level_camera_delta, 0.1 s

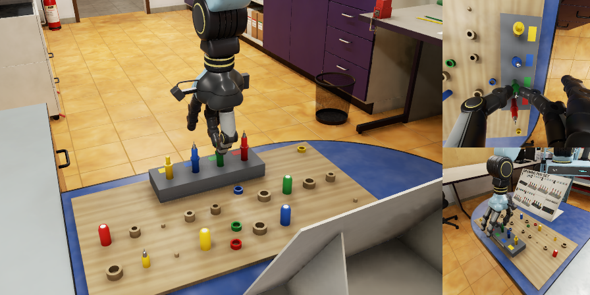R -20 459 841, -4 100 7, -38 -8 92, 7, tips 0 -17 175, 30 97 176, 0 13 177, -30 96 176. Camera 566, -2 49 87, 100 3 0

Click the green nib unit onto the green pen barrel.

R500502500500500500493t500514494i500500500m500478490r500500500
